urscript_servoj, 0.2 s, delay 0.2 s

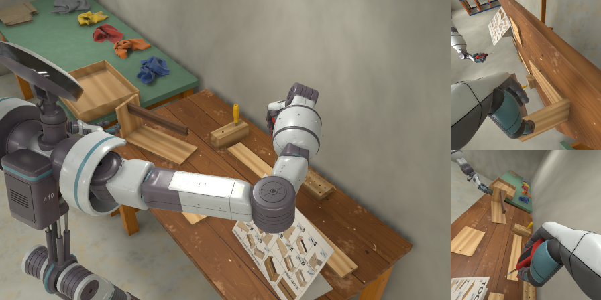R joints 119 81 -99 98 114 -65 -36, 623 -478 434, -1 -1 -100, 64 77 -1, 35, tips 20 30 153, 29 86 155, 5 86 154. L joints 35 76 -60 102 33 23 -54, 635 391 134, 97 -6 -25, 7 100 2, 45, tips 21 -25 153, 30 -90 154, 6 -91 155. Torso joints 539. Base. Camera -608 -969 1500, 65 38 -66, 49 -87 -1
servoj([2.0721, 1.4120, -1.7360, 1.7188, 1.9895, -1.1316, -0.6318]) # right
rq_move(180) # right
set_thumb([0.020, 0.030, 0.153]) # right
set_index([0.029, 0.086, 0.155]) # right
set_middle([0.005, 0.086, 0.154]) # right
servoj([0.6195, 1.3252, -1.0541, 1.7842, 0.5814, 0.4025, -0.9465]) # left
rq_move(159) # left
set_thumb([0.021, -0.025, 0.153]) # left
set_index([0.030, -0.090, 0.154]) # left
set_middle([0.006, -0.091, 0.155]) # left
set_torso([0.539])
set_base([0.000, 0.000, 0.0000])

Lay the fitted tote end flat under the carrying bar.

servoj([2.0716, 1.4115, -1.7364, 1.7190, 1.9890, -1.1321, -0.6307]) # right
rq_move(211) # right
set_thumb([0.027, 0.077, 0.134]) # right
set_index([0.029, 0.054, 0.143]) # right
set_middle([0.007, 0.069, 0.148]) # right
servoj([0.6350, 1.3123, -1.0657, 1.7667, 0.5623, 0.4056, -0.9218]) # left
rq_move(158) # left
set_middle([0.006, -0.091, 0.154]) # left
set_base([0.000, 0.000, 0.0002])
